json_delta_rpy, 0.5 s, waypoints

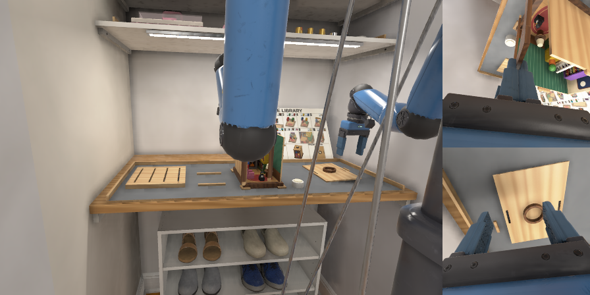R 522 -321 119, 8 0 -100, 0 100 0, 76. L 424 86 218, 15 -52 -84, 96 28 0, 4. Base. Camera -286 322 328, 96 -15 -22, -15 -99 2

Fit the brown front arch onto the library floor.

{"right": {"position": {"x": 0.2, "y": 0.5, "z": 0.0}, "rotation": {"roll": 0.4, "pitch": 0.1, "yaw": -0.1}, "grip": 0.80}, "left": {"position": {"x": 8.7, "y": -37.0, "z": 2.5}, "rotation": {"roll": 0.0, "pitch": -0.2, "yaw": 0.5}, "grip": 0.02}, "base": {"forward": 0.4, "left": 0.0, "turn_left": 0.0}}
